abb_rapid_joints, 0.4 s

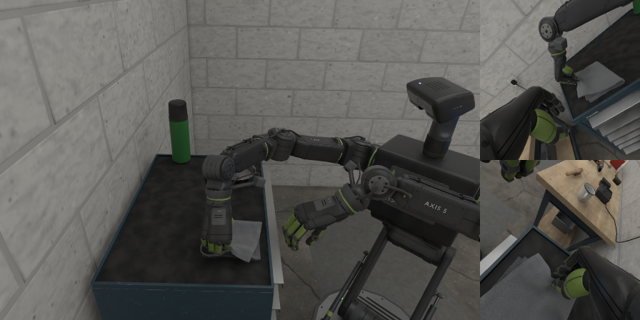R joints 107 31 -102 43 114 -80 -33, 626 -277 52, -19 -18 -96, 68 69 -26, 0, tips 15 35 125, 21 50 125, 2 47 126, -12 47 122, -27 49 109. L joints 111 12 -87 81 87 -58 31, 537 -105 142, 12 -12 -99, -70 69 -17, 26, tips 15 -26 124, 21 -67 125, 4 -68 126, -13 -68 122, -28 -70 109. Torso joints 349. Camera 1040 188 673, -61 -62 -49, -72 70 2
T_ROB_R: MoveAbsJ [106.6,30.6,-101.7,43.3,114.1,-80.1,-33.3], vmax, fine, tool0;
T_ROB_R: g_MoveTo 0.0;
T_ROB_R: Set_thumb [15.5,35.4,124.7];
T_ROB_R: Set_index [21.3,49.7,125.4];
T_ROB_R: Set_middle [2.2,46.9,125.5];
T_ROB_R: Set_ring [-12.3,47.2,121.8];
T_ROB_R: Set_little [-27.5,49.3,109.3];
T_ROB_L: MoveAbsJ [111.0,12.3,-87.4,80.9,86.7,-58.2,30.9], vmax, fine, tool0;
T_ROB_L: g_MoveTo 26.0;
T_ROB_L: Set_thumb [15.3,-26.5,124.3];
T_ROB_L: Set_index [20.8,-67.3,125.4];
T_ROB_L: Set_middle [4.0,-67.7,125.6];
T_ROB_L: Set_ring [-12.9,-68.2,121.6];
T_ROB_L: Set_little [-28.0,-69.9,108.7];
Set_torso [349.2];

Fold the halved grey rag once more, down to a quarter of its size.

T_ROB_R: MoveAbsJ [107.2,30.4,-101.3,42.7,114.0,-81.2,-33.5], vmax, fine, tool0;
T_ROB_R: Set_thumb [19.9,71.7,107.3];
T_ROB_R: Set_index [18.7,29.1,115.5];
T_ROB_R: Set_middle [5.4,37.8,119.9];
T_ROB_R: Set_ring [-12.3,47.3,121.9];
T_ROB_R: Set_little [-27.5,49.6,109.3];
T_ROB_L: g_MoveTo 26.5;
T_ROB_L: Set_thumb [15.2,-25.9,124.8];
T_ROB_L: Set_index [20.9,-67.2,125.5];
T_ROB_L: Set_middle [4.1,-67.7,125.7];
T_ROB_L: Set_ring [-12.8,-67.6,121.7];
T_ROB_L: Set_little [-27.9,-70.0,108.7];
